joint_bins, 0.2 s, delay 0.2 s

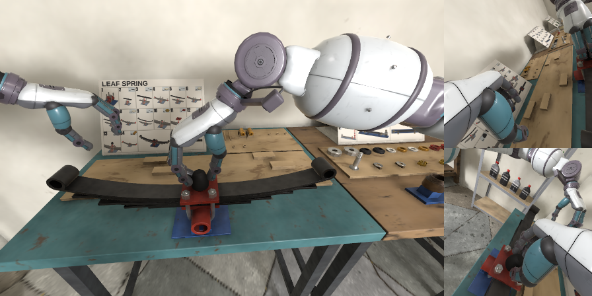R joints 132 42 -78 119 109 -65 -13, 574 24 136, 0 0 -100, -1 100 0, 27, tips 21 32 153, 34 82 155, 8 78 154. L joints -21 106 69 110 117 -46 -20, 719 298 169, 17 -20 -97, -63 73 -26, 57, tips 21 -19 153, 30 -97 155, 6 -96 155. Torso joints 264. Base. Head -4 31. Camera 272 -6 386, 85 -6 -52, -7 -100 0

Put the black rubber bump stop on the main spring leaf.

128 128 128 128 127 128 128 27 128 128 128 128 128 128 128 128 128 128 128 128 128 128 128 128 121 128 128 128 128 128 128 128 128 128 128 128 128 128 128 128
